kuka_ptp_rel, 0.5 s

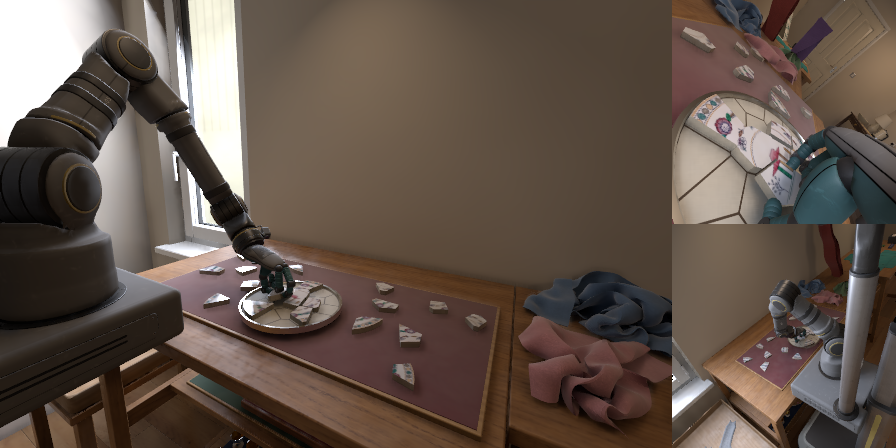R joints -33 36 -34 129 135 -40 -37, 350 -143 810, -2 -19 -98, -18 -97 19, 18, tips 14 18 91, 14 61 91, 5 38 52. Torso joints 526. Base. Camera -101 -534 1096, 85 49 -22, 50 -87 1

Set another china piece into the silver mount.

PTP_REL {A1 0.65, A2 -0.06, A3 -0.66, A4 0.48, A5 -1.04, A6 0.94, A7 0.00}
GRIP(18.5)
SET_thumb({thumb_x 0.2, thumb_y -7.4, thumb_z 2.1})
SET_index({index_x -1.1, index_y 6.3, index_z 2.1})
